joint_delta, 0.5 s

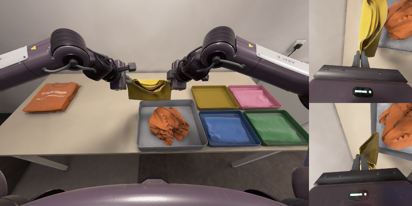R joints 96 43 -80 114 -73 -22 66, 558 -76 352, 62 24 -75, -78 5 -62, 4. L joints 103 53 -89 117 -66 -16 61, 558 121 352, 61 -25 -75, -78 -6 -62, 4. Torso joints 787. Base. Head 0 50. Camera 131 -3 696, 64 0 -77, 0 -100 0

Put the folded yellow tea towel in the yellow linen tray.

R505491501498492499509499 L501510502504502504496499 B518353499
